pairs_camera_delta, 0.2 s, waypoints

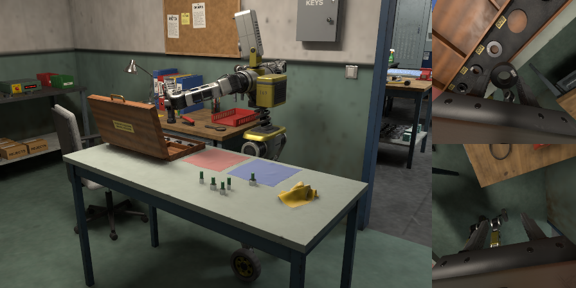R 158 -311 2646, 1 95 30, 67 -23 70, 68. L -266 -152 2262, 2 95 31, 16 -31 94, 53. Base. Camera 680, -1 -95 -30

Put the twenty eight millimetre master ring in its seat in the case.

R: position x=+0 y=+0 z=+0 | L: position x=-33 y=-1 z=+9 rotation rx=-0.2 ry=-3.9 rz=-1.1 grip=-10 | base forward=+0 left=+0 turn_left=+0.0
